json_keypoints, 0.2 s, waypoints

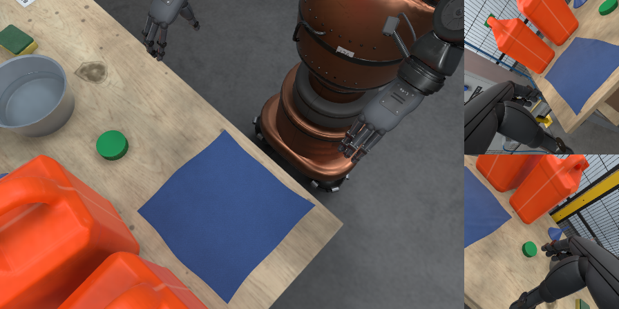R 553 -136 1135, 0 0 -100, 100 0 0, 81, tips 13 -10 103, 18 89 104, 3 90 105, -11 90 102. L 456 235 1130, 0 0 -100, -100 0 0, 81, tips 13 10 103, 18 -89 104, 3 -89 105, -11 -90 102. Camera 795 274 1660, -26 -29 -92, -71 70 -2
{"right": {"points": [552.8, -136.4, 1254.6, 502.5, -136.4, 1134.7, 603.1, -136.4, 1134.6], "thumb": [12.5, -10.2, 103.3], "index": [17.8, 89.0, 104.3], "middle": [3.3, 89.6, 105.3], "ring": [-10.6, 89.9, 102.2]}, "left": {"points": [455.7, 235.3, 1249.9, 405.3, 235.3, 1129.9, 505.9, 235.3, 1129.9], "thumb": [12.6, 10.3, 103.3], "index": [17.8, -89.0, 104.3], "middle": [3.4, -89.5, 105.3], "ring": [-10.6, -90.1, 102.1]}}

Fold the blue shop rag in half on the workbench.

{"right": {"points": [553.1, -136.4, 1254.2, 502.8, -136.3, 1134.3, 603.4, -136.3, 1134.2], "thumb": [12.5, -9.3, 103.3], "index": [17.8, 88.0, 104.3], "middle": [3.3, 88.6, 105.3], "ring": [-10.6, 88.9, 102.2]}, "left": {"points": [455.9, 235.4, 1249.5, 405.6, 235.4, 1129.6, 506.2, 235.4, 1129.5], "thumb": [12.6, 9.3, 103.3], "index": [17.8, -88.0, 104.3], "middle": [3.4, -88.5, 105.3], "ring": [-10.6, -89.1, 102.1]}}
